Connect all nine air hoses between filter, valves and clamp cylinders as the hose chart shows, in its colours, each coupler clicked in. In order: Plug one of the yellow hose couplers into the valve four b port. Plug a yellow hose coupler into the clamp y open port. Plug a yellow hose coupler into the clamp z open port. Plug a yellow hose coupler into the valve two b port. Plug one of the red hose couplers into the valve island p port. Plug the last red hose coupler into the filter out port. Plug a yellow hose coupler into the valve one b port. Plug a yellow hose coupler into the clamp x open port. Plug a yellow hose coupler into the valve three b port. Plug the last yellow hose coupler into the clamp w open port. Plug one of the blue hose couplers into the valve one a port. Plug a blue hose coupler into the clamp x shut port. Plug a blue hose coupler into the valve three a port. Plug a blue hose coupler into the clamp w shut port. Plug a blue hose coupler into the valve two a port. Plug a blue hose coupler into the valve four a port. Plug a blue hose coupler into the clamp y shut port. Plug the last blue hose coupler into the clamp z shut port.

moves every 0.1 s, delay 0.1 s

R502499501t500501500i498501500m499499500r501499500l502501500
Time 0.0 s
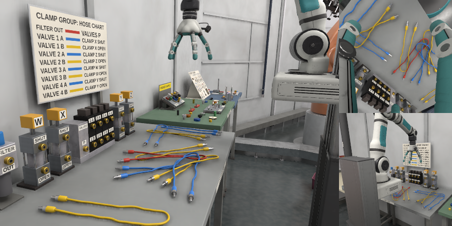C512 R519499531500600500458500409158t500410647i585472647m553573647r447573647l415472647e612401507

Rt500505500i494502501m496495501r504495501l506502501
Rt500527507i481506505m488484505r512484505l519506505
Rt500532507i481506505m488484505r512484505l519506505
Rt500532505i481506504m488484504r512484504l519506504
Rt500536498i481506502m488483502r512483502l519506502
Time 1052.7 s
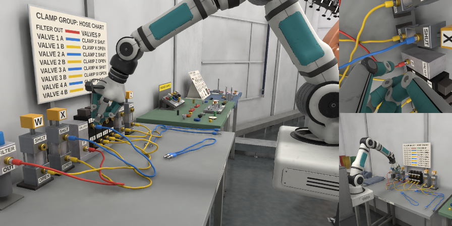C512 R443550457454589508490486598023t500484647i480506593m515521646r491513647l512504624e562450433

R530500518500487498500
R531500517500487498500
R531500517500487498500
R530500517500487498500
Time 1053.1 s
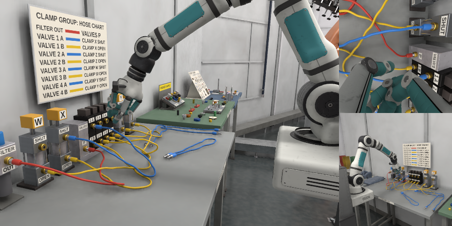C512 R456550464456590500471486595023t500484647i480506593m515521646r491513647l512504624e570447436

R530501518500487498500
R531501518500487498500
R530502517500488498500
R530504517500490497500
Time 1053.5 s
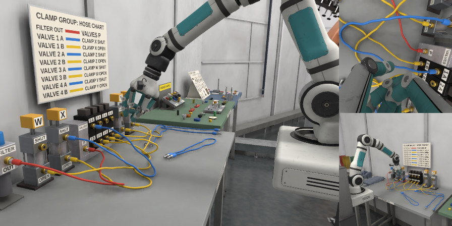C512 R469551471459591491453487587023t500484647i480506593m515521646r491513647l512504624e576445438

R529507517500491496500
R528510516500493496500
R527512516500494496500
R528512516500495496500
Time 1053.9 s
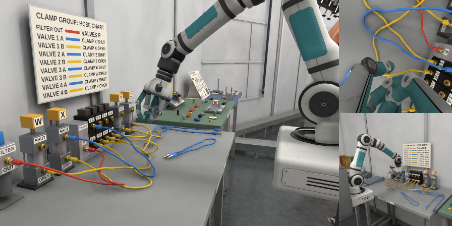C512 R480555477464593487443490582023t500484647i480506593m515521646r491513647l512504624e577445440

R528512516500495495500
R527512516501495495500
R527513516501495496500
R526513516500495496500
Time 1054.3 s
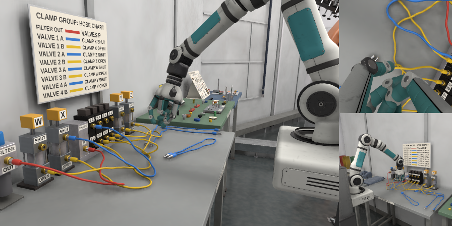C512 R494561485472595485436494576023t500484647i480506593m515521646r491513647l512504624e579445444

R521514514500495496500
R516516511501496497500
R510518508501497498500
R504519506501497499500
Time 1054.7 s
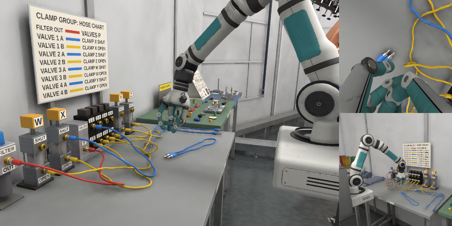C512 R500568490477596484431496572023t500484647i480506593m515521646r491513647l512504624e577446447

R502520505501497499500
R502520505501497499500
R501519505501497499500
R501519504501497500500
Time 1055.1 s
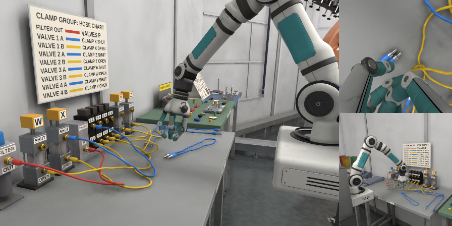C512 R501578493480597484427497569023t500484647i480506593m515521646r491513647l512504624e572450452

R501519503501497500500
R501518504
R501513503501499499500
R501507502
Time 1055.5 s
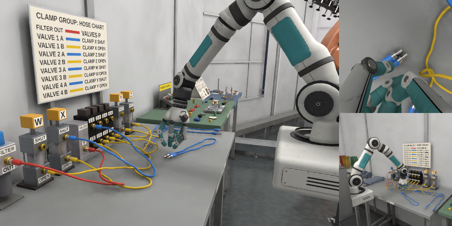C512 R501586494481597484425497566023t500484647i480506593m515521646r491513647l512504624e568454456

R501502501500499500500
R501500500
hold
hold
Rm495493501r501498500
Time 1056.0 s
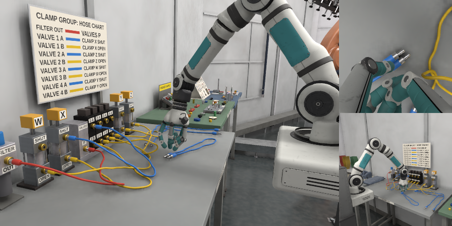C512 R501587494482597484425497566023t500484647i480506593m515521646r491513647l512504624e567454457

hold
Rm495493500
Rm496494499
hold
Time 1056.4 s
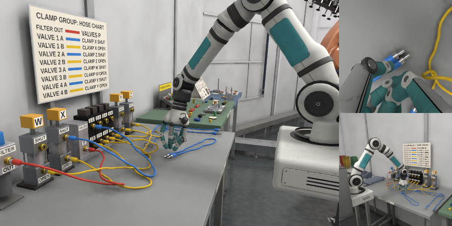C512 R501587494482597484425497566015t500484647i480506593m510514647r492511647l512504624e567454457

hold
hold
Rt500502499
hold
Rt500502499
Rt500501499
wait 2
R502500502501501500500
